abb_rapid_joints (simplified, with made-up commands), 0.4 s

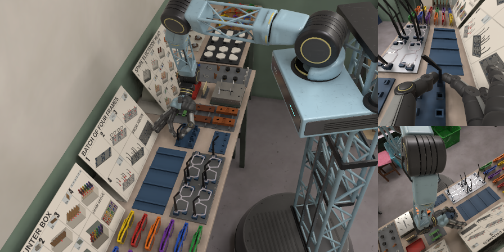R joints 32 88 -22 88 -100 -77 90, 536 -257 68, 31 75 -58, 93 -38 0, 5, tips 0 -17 176, 30 109 169, 0 11 178, -30 108 170. Torso joints 850. Camera 528 1028 1390, -2 -71 -71, -99 10 -7
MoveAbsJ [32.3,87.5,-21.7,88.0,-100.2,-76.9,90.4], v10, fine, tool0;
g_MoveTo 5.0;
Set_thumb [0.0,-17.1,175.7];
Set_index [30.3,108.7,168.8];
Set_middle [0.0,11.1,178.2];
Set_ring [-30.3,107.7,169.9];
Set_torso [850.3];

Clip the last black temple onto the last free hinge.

MoveAbsJ [31.9,85.9,-22.1,89.6,-100.5,-77.2,90.4], v40, fine, tool0;
g_MoveTo 0.0;
Set_thumb [0.0,-12.6,173.7];
Set_index [30.3,102.3,172.9];
Set_middle [0.0,3.6,175.2];
Set_ring [-30.3,102.9,171.8];
